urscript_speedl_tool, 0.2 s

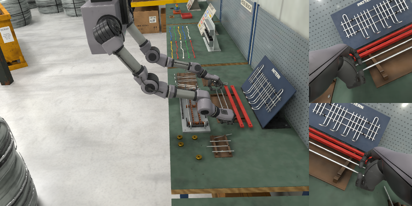R 364 933 1256, 26 93 25, 97 -26 -3, 4, tips 15 33 109, 22 61 110, 5 43 74, -11 40 66, -27 38 60. L 376 932 1634, 24 93 -26, -97 26 3, 5, tips 16 -32 108, 22 -61 109, 5 -44 74, -11 -40 66, -27 -38 60. Base. Camera 955, -4 52 85, 100 7 0

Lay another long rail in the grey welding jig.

speedl(in_tool([-0.003, -0.008, 0.032, 0.00, 0.00, 0.00]), a=5) # right
rq_move(244) # right
set_thumb([0.000, 0.000, 0.000]) # right
set_index([0.000, 0.000, 0.000]) # right
set_middle([0.000, 0.000, 0.000]) # right
set_ring([0.000, 0.000, 0.000]) # right
set_little([0.000, 0.000, 0.000]) # right
speedl(in_tool([-0.006, 0.010, 0.036, 0.00, 0.00, 0.00]), a=5) # left
rq_move(242) # left
set_thumb([0.000, 0.000, 0.000]) # left
set_index([0.000, 0.000, 0.000]) # left
set_middle([0.000, 0.000, 0.000]) # left
set_ring([0.000, 0.000, 0.000]) # left
set_little([0.000, 0.000, 0.000]) # left
set_base([0.000, 0.000, 0.00])
